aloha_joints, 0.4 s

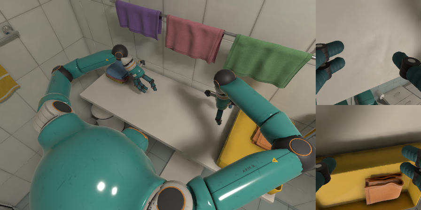R joints 101 61 -78 101 -95 91 -120, 523 -207 991, 18 -18 -97, 98 6 18, 81, tips 0 -50 146, 12 48 147, -12 48 147. L joints 53 67 -27 112 -85 76 -35, 462 176 976, 14 -54 -83, 5 -83 55, 60, tips 0 39 146, 12 -38 147, -12 -38 147. Torso joints 464. Base. Camera -21 -249 1667, 48 37 -79, 58 -81 -2
[0.933, 1.163, -0.469, 1.963, -1.480, 1.333, -0.617, 0.47, 0.000, 0.039, 0.146, 0.012, -0.038, 0.147, -0.012, -0.038, 0.147, 1.762, 1.057, -1.360, 1.757, -1.663, 1.584, -2.100, 0.64, 0.000, -0.050, 0.146, 0.012, 0.048, 0.147, -0.012, 0.048, 0.147, 0.464, 0.000, 0.000, 0.000]

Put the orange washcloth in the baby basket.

[0.931, 1.160, -0.472, 1.964, -1.484, 1.331, -0.616, 0.48, 0.000, 0.039, 0.146, 0.012, -0.037, 0.147, -0.012, -0.038, 0.147, 1.751, 1.115, -1.370, 1.803, -1.676, 1.537, -2.103, 0.62, 0.000, -0.047, 0.146, 0.012, 0.046, 0.147, -0.012, 0.047, 0.147, 0.465, 0.000, 0.000, 0.000]
